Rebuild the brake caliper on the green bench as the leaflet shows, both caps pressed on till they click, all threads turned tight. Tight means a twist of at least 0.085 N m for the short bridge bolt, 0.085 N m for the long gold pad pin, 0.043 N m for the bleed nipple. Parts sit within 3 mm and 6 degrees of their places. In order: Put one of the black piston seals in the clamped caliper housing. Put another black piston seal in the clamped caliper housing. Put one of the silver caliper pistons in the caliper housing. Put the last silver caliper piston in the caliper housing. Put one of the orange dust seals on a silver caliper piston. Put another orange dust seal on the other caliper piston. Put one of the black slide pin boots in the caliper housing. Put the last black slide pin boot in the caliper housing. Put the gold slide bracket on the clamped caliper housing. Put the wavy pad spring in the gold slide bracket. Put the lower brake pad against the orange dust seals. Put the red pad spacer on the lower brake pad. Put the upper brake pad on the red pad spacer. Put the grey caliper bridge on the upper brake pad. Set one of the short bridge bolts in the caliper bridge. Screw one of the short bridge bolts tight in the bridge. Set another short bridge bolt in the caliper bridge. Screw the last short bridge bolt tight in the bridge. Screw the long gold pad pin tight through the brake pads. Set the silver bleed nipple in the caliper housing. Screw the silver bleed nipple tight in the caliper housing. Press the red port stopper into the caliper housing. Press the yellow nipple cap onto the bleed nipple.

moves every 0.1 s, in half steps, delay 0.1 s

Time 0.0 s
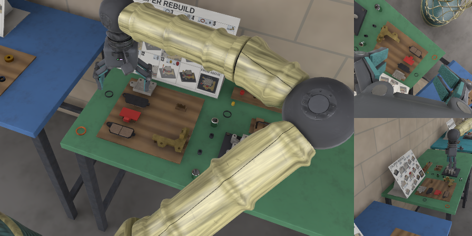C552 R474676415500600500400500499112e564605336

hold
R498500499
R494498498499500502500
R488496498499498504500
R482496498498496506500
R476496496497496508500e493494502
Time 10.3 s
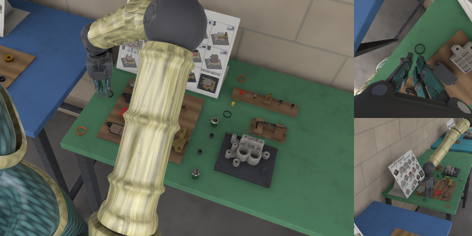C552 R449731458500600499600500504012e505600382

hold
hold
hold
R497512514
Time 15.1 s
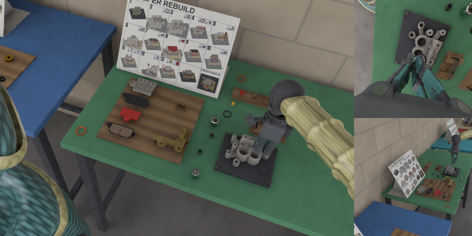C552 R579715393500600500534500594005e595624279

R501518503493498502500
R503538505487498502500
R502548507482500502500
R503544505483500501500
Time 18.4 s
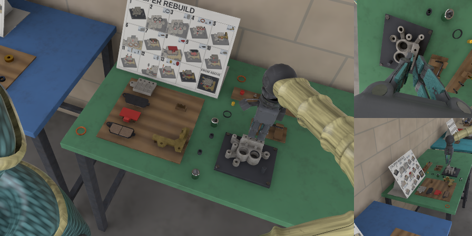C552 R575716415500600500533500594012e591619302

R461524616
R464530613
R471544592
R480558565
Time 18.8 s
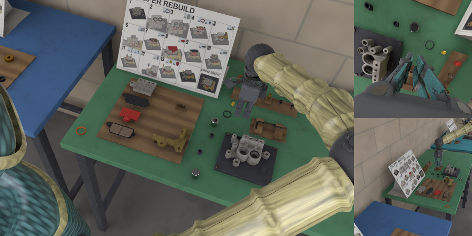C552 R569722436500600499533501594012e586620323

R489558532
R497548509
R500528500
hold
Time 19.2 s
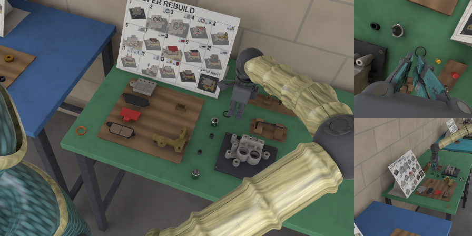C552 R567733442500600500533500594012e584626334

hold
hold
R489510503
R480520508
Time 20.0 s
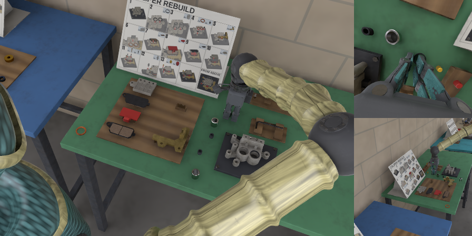C552 R564739443500600500533500594012e584628337

R500508500
hold
R500504500500502500494
R500504500500502500494
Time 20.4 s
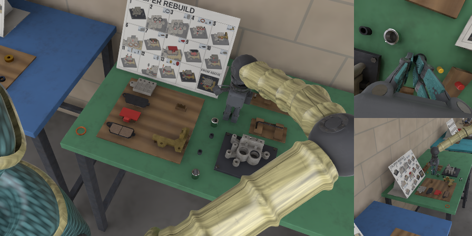C552 R564739443500600500533500594011e584628337

R500504500498500499495
hold
R500502500501500498500
hold
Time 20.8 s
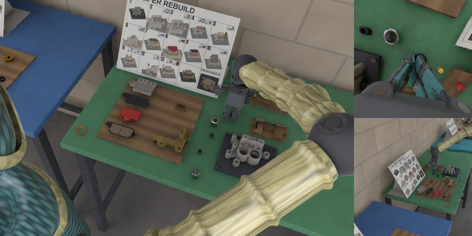C552 R564739443500600500533500594006e584628337

hold
hold
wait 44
R500492500
R500478500
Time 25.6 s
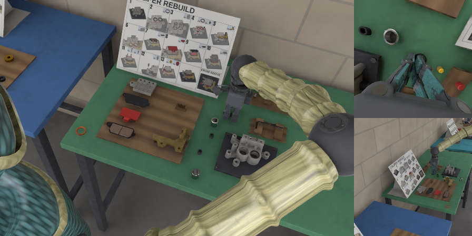C552 R564739443500600500533500594006e584628337

R497448501e491474489
R499424497e490464480
R501418479e498462461
R506426458e508466444
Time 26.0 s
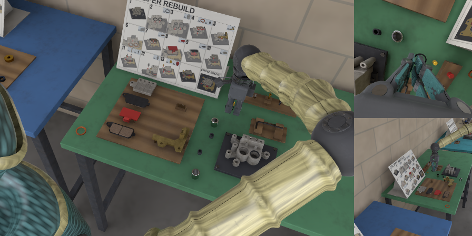C552 R564725441501600501533499594006e583621332

R512446426e518472420
R516468402e527482401
R516480389e530492392
R517484387e527498389
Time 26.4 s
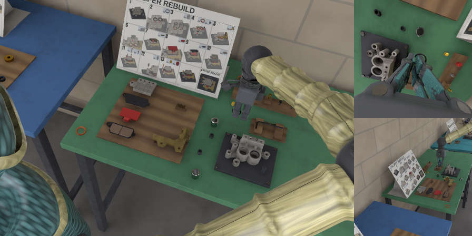C552 R567717425501600501533499594006e586617317

R516490389497500501500
R515498393
R512520413
R507540441
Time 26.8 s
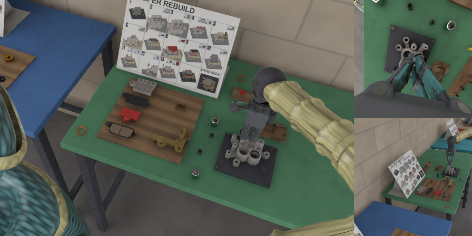C552 R571717400500600501533499594006e593620289

R503546472
R501540490
R499522497
R498506499
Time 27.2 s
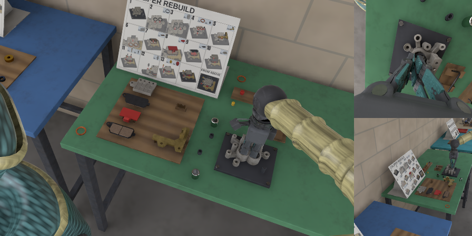C552 R571725396500600500533500594006e594623287

hold
hold
R501502504485500499500
R500504506473500499500
R497510509479500499500
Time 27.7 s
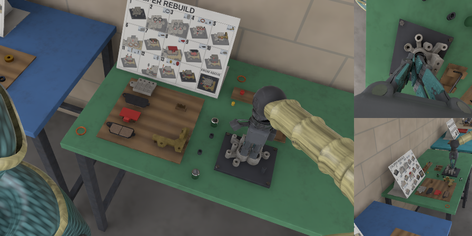C552 R572725396500600493533506594006e593621294

R497512503492500499500
R501510496
R502506501500500500506
hold
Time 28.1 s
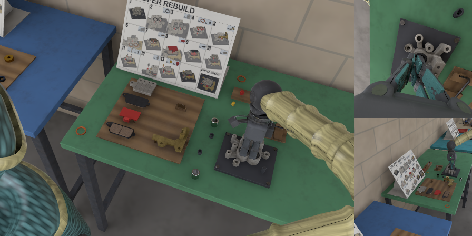C552 R572727397500599487534513593006e592620298

hold
hold
R499502502502500501500
R502502507515500501500
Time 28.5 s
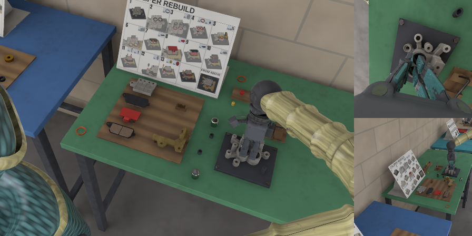C552 R572728398500599487533512593012e593621298

R503502509527500501500
R504500508521500501500
R501502504
R499502504503500499500
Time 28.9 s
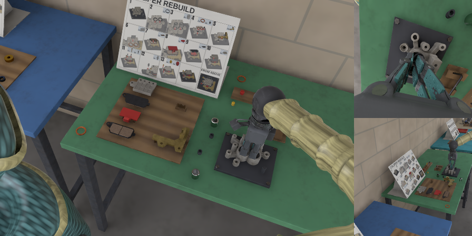C552 R572728399500600500533501594011e595623291

hold
R500502500500500500500
R499502502
hold
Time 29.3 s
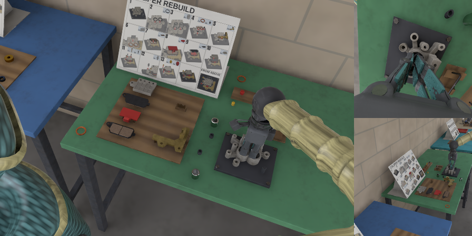C552 R572728399500600500533500594011e595624290

R497498497
R495496490
R496494488
R496496492
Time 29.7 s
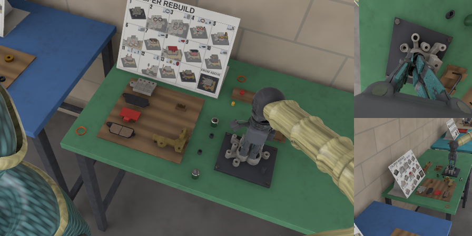C552 R572728398500600500533500594012e595623289

R497500497
hold
hold
R500498500500500500488
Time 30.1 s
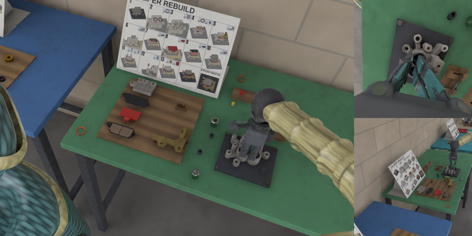C552 R571727397500600500533500594012e595623288

hold
hold
R498500499
hold
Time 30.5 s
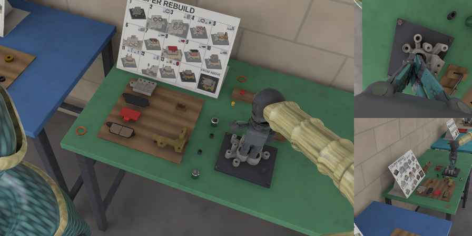C552 R572727397500600500533500594001e595623288

R498502499
R500502500500500500510
R500502500500500500506
hold
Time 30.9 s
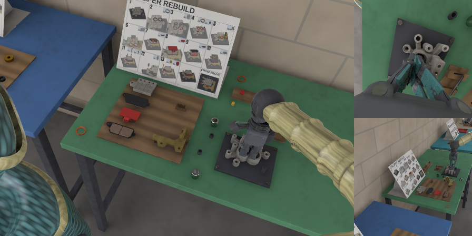C552 R572728397500600500533500594013e595624288

hold
hold
hold
R498496499
R497492497
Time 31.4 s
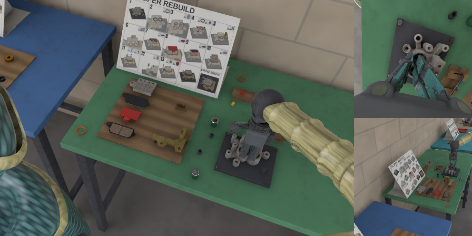C552 R571728397500600500533500594012e595624288

R497486495
R499480497
R501482504
R504492512
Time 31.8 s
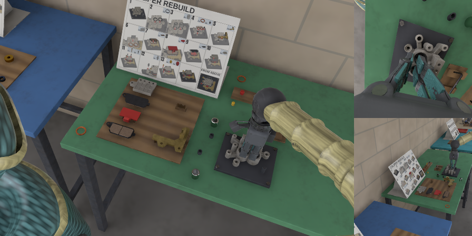C552 R571725396500600500533500594012e595623287

R506502515
R503508509
R501510503
R500510500
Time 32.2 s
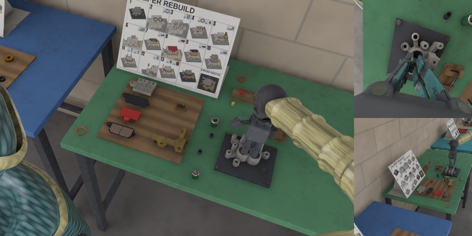C552 R572725398500600500533500594012e595623289

R499508502
R498506506
R497504508
R498508506
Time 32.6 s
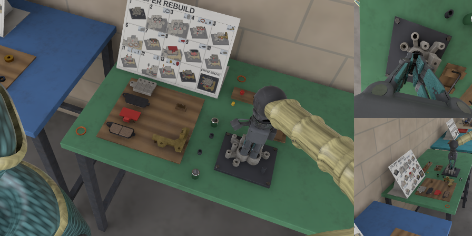C552 R572727398500600500533500594012e595623290

R497510501
hold
hold
R499504502
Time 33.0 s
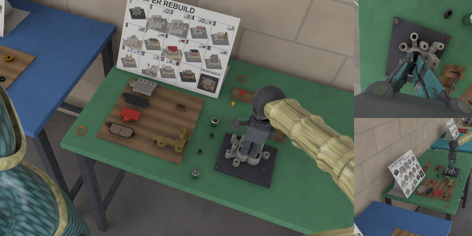C552 R572727399500600500533500594012e595623290

R498500499
R496498494
R492500487
R493504489
R495506496
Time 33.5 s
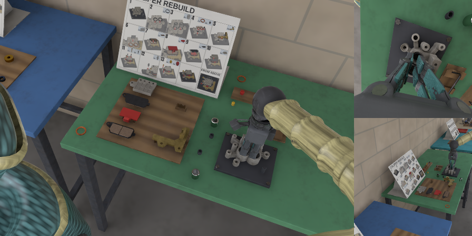C552 R571727397500600500533500594012e595623288

R499506504
R503502509
R505500510
R503500509
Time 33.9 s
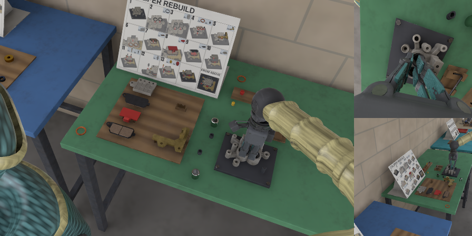C552 R572728398500600500533500594012e595624290

R504500508
R503502505
hold
hold
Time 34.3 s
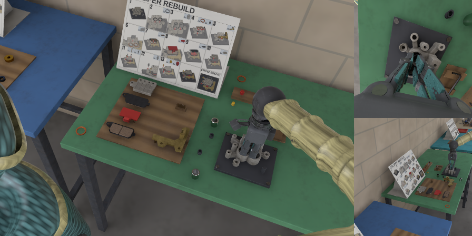C552 R572728399500600500533500594011e595624290

R499492502
R499478504
R489452513
R477434524501506498505
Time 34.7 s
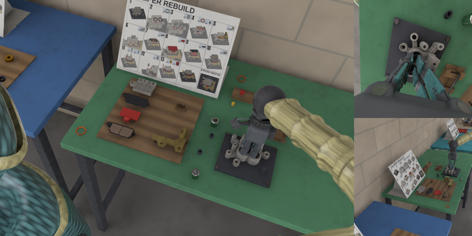C552 R572725399500600500533500594012e594622290

R467450535501540498500
R459480545500578500513
R452498556500594500500e457446578
R446506560500596500510e448444586
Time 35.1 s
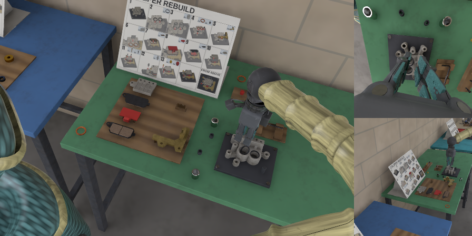C552 R565716408500600500566500575025e587611302

R444508561502598501500e443448588
R444510559502600501500
R450518555502590501500
R454528550500572500500
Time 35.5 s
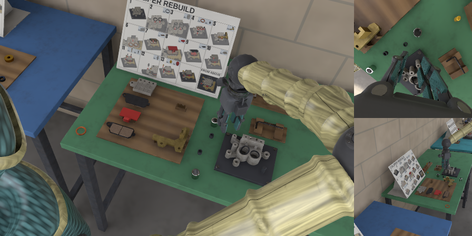C552 R554718419500600500598500520035e577603316

R466536537500546500500
R483542520
R494534504
R500514500502500501500
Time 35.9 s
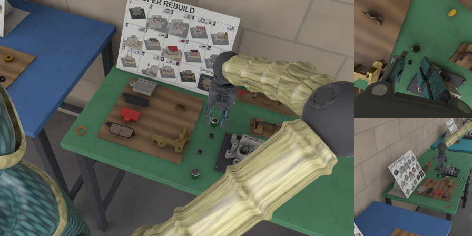C552 R547727427500600499599500483035e570602331

R498500499
hold
hold
R503508509
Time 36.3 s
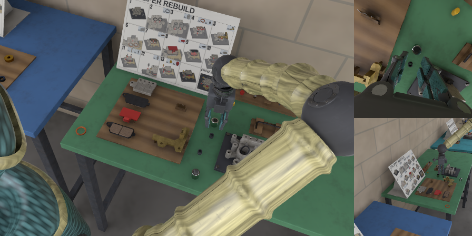C552 R547727427500600500599500483035e570602331

R505518523
R503524522
R501522511
R499516502
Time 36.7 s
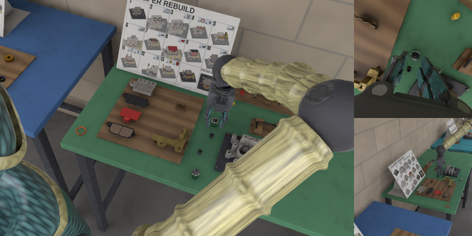C552 R547731431500600499599500483035e570605335

R500514500
R500512500
hold
hold
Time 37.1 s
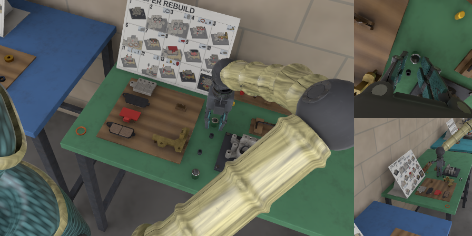C552 R548734431500600500599500483035e570606336

R498498499501500498465
hold
hold
hold
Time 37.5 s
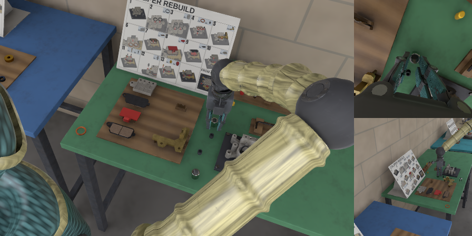C552 R547734431500600500599500483024e570606337

hold
hold
R500500500500500500511
hold
hold
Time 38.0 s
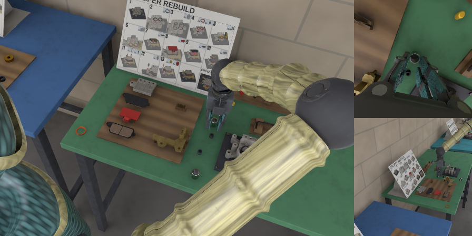C552 R548734431500600500599500483033e570606337

hold
R498496499
R498482499
R500462500
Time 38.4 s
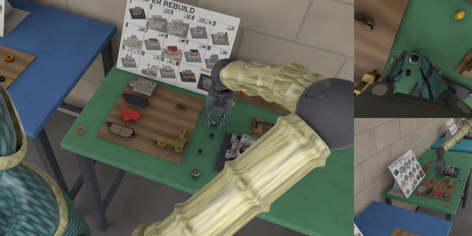C552 R547733431500600500599500483035e570605336

R503432497e494470466
R510416489500492500500e499468451
R526432467500468500500
R543464447499440502493
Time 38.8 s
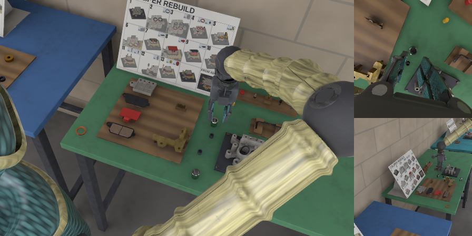C552 R550718428501600501600499494035e571600325

R558486433497416501500
R565496427498404499483
R563500424498402499500
R561502424498404499493
